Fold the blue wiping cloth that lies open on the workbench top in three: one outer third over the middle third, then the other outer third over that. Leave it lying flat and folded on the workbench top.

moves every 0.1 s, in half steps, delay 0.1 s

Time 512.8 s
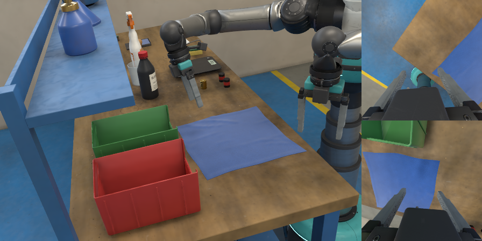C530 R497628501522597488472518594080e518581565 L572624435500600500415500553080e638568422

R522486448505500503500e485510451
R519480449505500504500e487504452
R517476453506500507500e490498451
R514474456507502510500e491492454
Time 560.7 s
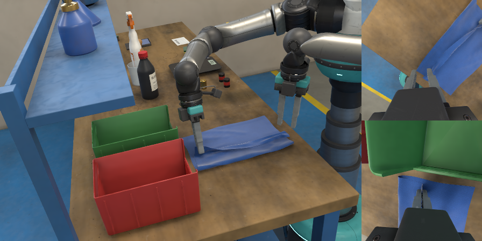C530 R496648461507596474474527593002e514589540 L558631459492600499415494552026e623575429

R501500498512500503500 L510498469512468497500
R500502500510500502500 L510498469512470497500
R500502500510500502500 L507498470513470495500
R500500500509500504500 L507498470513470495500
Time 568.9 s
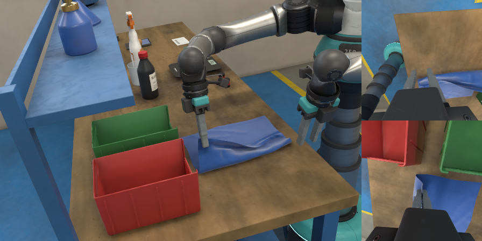C530 R499634450505598480474521594002e514585526 L564630436493597525403500474026e635579423

R492522527480500495500
R493526525481500493500
R491530524481500493500
R493532521480500495500
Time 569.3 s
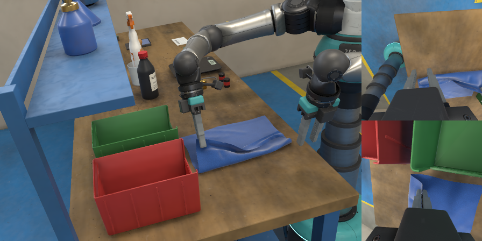C530 R498640456510593465475537590002e514588540 L564630436493597525403500474026e635579423

R493532519482500496500
R498530514485500495500
R498526510486500496500
R497514505
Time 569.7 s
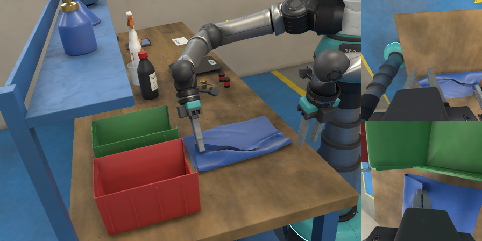C530 R497646460513588453477548584002e515589549 L564630436493597525403500474026e635579423

R499504502
hold
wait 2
R501500498504500500514
R501502498506500501507
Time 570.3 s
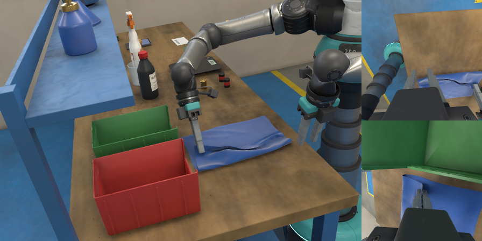C530 R496648460513587452477550583002e515590551 L564630436493597525403500474026e635579423

R501502498505500503500
hold
R500500500500500500497
R500500500
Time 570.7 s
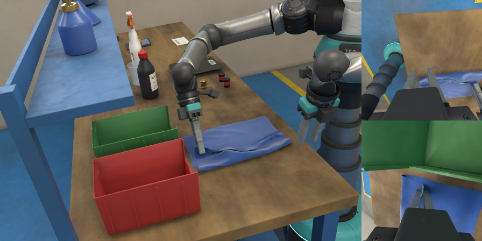C530 R497648460512588455476547585008e515590549 L564630436493597525403500474026e635579423

R500500500500500500507
hold
hold
R500500500500500500497
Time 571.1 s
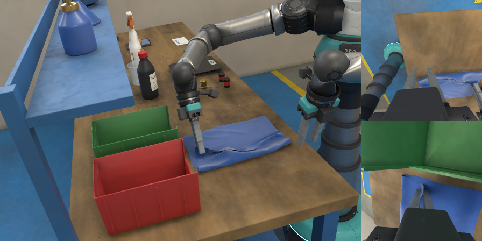C530 R497648460512588455476547585008e515590549 L564630436493597525403500474026e635579423

hold
R500500500500500500506
hold
R504500502
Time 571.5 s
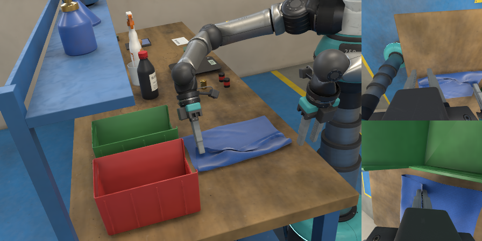C530 R497648460512588455476547585002e515590549 L564630436493597525403500474026e635579423

R508500502501498498500
R514500502500498496500
R517500501500498496500
R518502504502498496500
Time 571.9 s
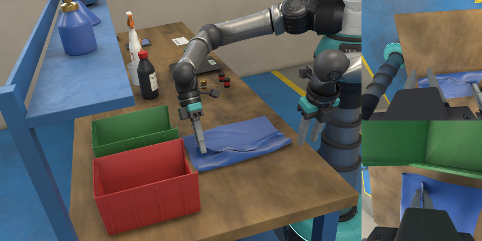C530 R498648460514588455476547585006e515590550 L564630436493597525403500474026e635579423

R521502503502498496500
R522502504502498496500
R521500503502498496500
R518500504502498496500
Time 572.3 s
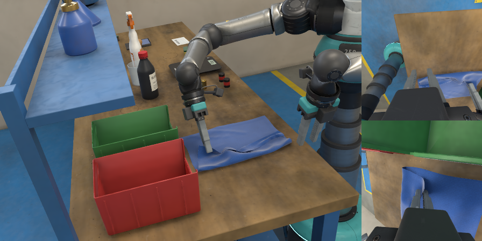C530 R503648461517588456476547585006e515590551 L564630436493597525403500474026e635579423

R518500504500498496500
R516500503500498496500
R514500502
R509500500501498498500
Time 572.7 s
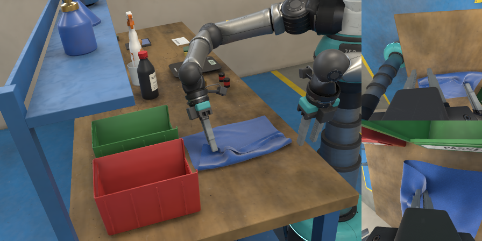C530 R506648462520588457477547585006e515590552 L564630436493597525403500474026e635579423

R504500500
hold
hold
R500500500500500500495
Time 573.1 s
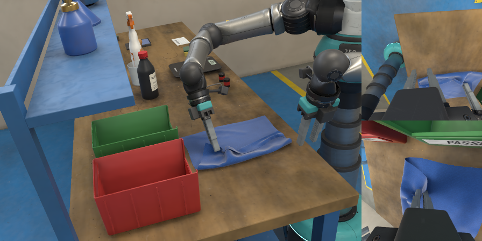C530 R508648462521588457476547585006e515590552 L564630436493597525403500474026e635579423

R498500499
hold
hold
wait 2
R494498499499502502500
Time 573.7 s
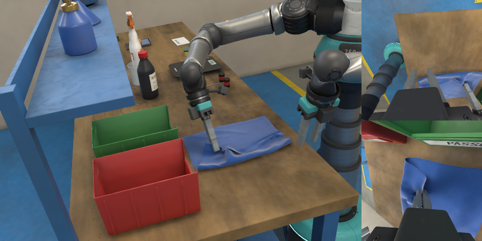C530 R508648462521588457476547585002e515590552 L564630436493597525403500474026e635579423

R487498500498502504500
R481498502500504504500
R479498501499504506500
R479498501497504505500
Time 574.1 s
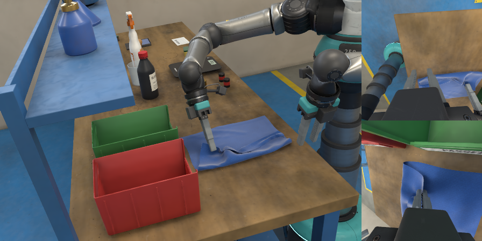C530 R505648462518588456477547585002e515590552 L564630436493597525403500474026e635579423

R479498501497504505500
R482498501499502506500
R487498500500502504500
R493498501499502502500
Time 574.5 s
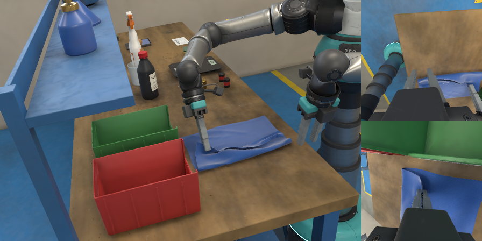C530 R501647462513588455476547585002e515589552 L564630436493597525403500474026e635579423

hold
R500500500
hold
L500500500500500500483
L499500506499508502500
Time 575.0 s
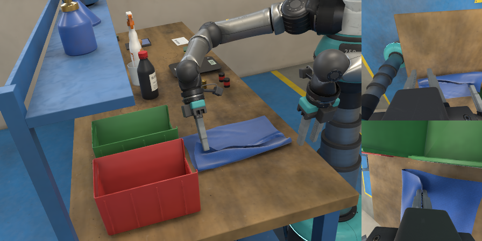C530 R500647462512588455477547585002e515589553 L564630436493597525403500474026e635579423

L497502512498516504500
L494502517496520505500
L493502519495524506500
L493502521495526506500
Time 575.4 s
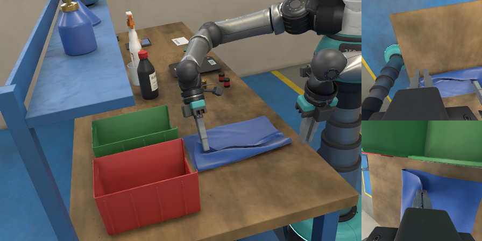C530 R500647462512588455477547585002e515589553 L564630438494597524401498483008e634580423

L494504522497528507500
L494506523497530507500
L491506524495532506500
L490508526495534506500
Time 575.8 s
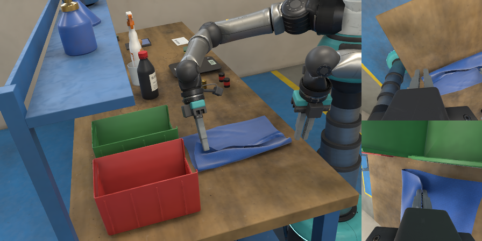C530 R500647462512588455477547585002e515589553 L562631443493597522400492504008e633580424

L490508526495534506500
L490508526495534506500
L492508527495536506500
L491510529493536506500
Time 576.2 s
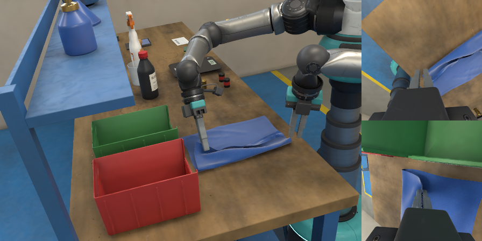C530 R500647462512588455477547585002e515589553 L560632448494598520405488530008e630581425

L491512529493536506500
L491512529494536504500
L493512530494536504500
L492512527494536504500
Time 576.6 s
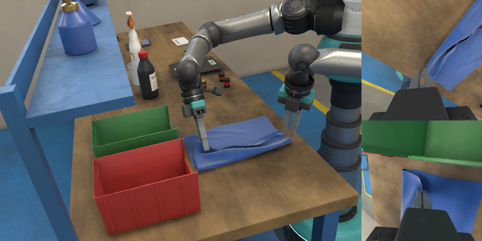C530 R500647462512588455477547585002e515589553 L558635455495598517417487555008e626582427

L492514527494534504500
L492516527495534502500
L492516527495534502500
L493516525494532504500
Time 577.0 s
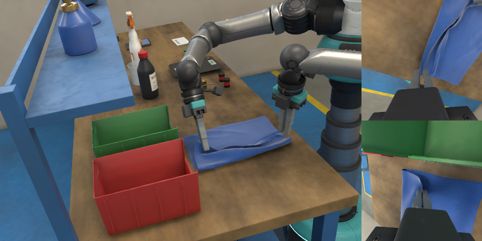C530 R500647462512588455477547585002e515589553 L557638461497599513435488575008e622583430

L493516525494528504500
L492516523495528502500
L493516521496526500500
L493516519497524501500
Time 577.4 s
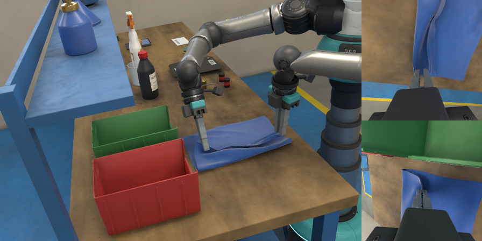C530 R500647462512588455477547585002e515589553 L555641466498600509454491588008e618584433

L493516519496522503500
L494514517496520503500
L496512514497516501500
L498506508
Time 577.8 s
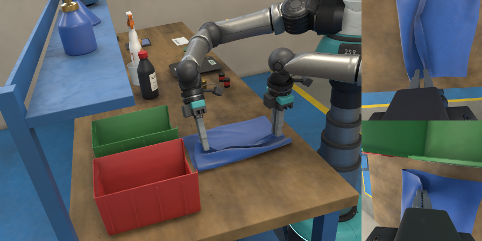C530 R500647462512588455477547585002e515589553 L554645470498600507470493595008e615585435

L501502503500502500500
L500500500
hold
L500502500
L500508500
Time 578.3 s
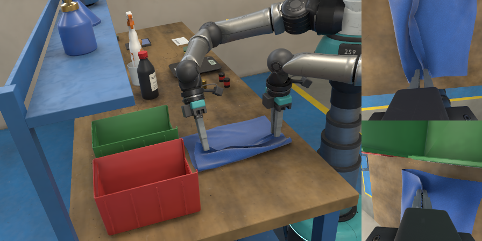C530 R500647462512588455477547585002e515589553 L553645471498600507473493596008e614585436

L499516497
L498518495
L498516495
L499510497
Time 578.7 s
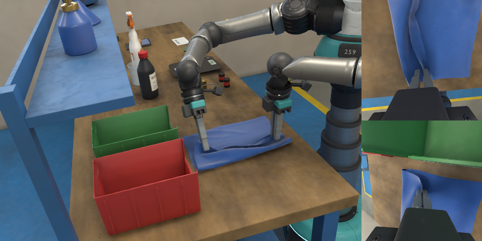C530 R500647462512588455477547585002e515589553 L553648471498600507473493596008e615586436

hold
hold
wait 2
L500502500
L500504500
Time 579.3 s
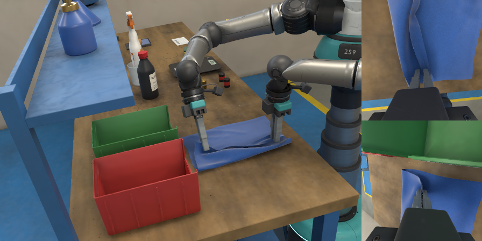C530 R500647462512588455477547585002e515589553 L553649470498600507473493596008e615587436

L500504500
L500504500
L500504500
L500504500
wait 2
L499504502498502499509
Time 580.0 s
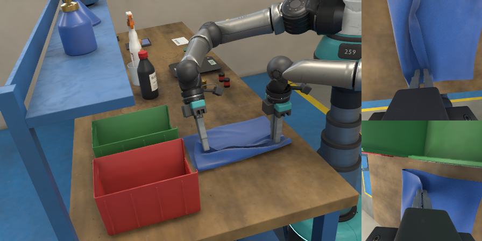C530 R500647462512588455477547585002e515589553 L553650470498600507473493596008e615587436

L499504506
L499504506498500499500
L499504502
hold
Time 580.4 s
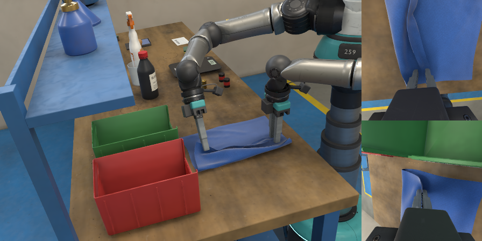C530 R500647462512588455477547585002e515589553 L553650471499600505474494596017e614587437

hold
hold
hold
L499504502500500500508
L499504506
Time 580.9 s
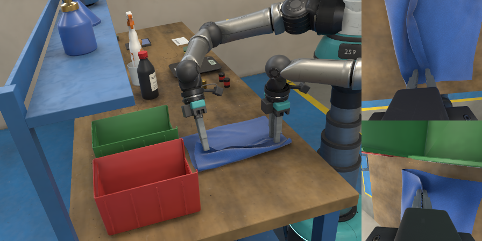C530 R500647462512588455477547585002e515589553 L553650471499600505474495596017e614587437

L500504504498500499500
hold
L499504502
hold
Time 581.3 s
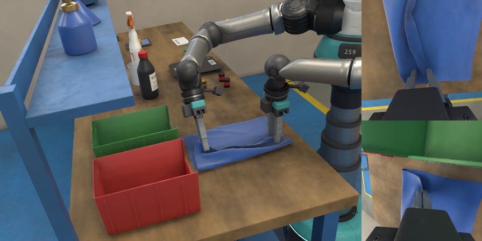C530 R500647462512588455477547585002e515589553 L552650472499600504474496596025e613587438

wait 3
L499502502500500500500
L499502502498500499500
L500502500496500498500
L500502500496500498500
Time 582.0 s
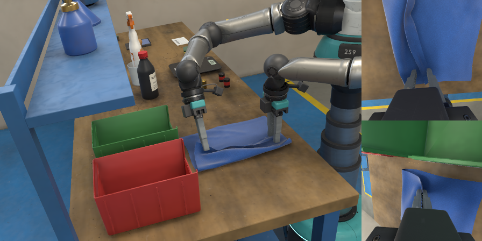C530 R500647462512588455477547585002e515589553 L552650472499600503474497596025e612587438

hold
hold
L501502503500500500490
L500502504500500500490
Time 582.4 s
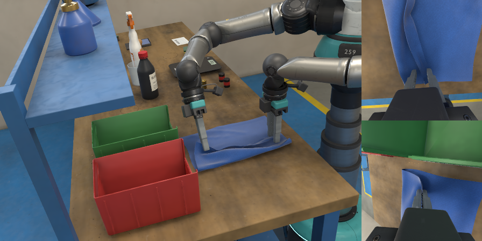C530 R500647462512588455477547585002e515589553 L552650472500600502474498596025e612586439

L499502506
hold
L499502502500500500503
hold
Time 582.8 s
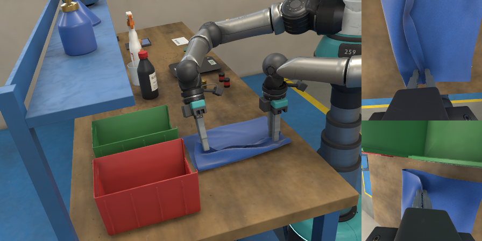C530 R500647462512588455477547585002e515589553 L552650473500600502474498597018e611586439

hold
L500502500
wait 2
L499502502500500500491
L497502505500500500491
L497502505
hold
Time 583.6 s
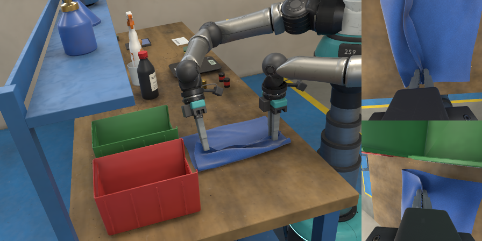C530 R500647462512588455477547585002e515589553 L552650474500600502474498597009e611586440

hold
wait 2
L499502502500500500495
hold
L499502502
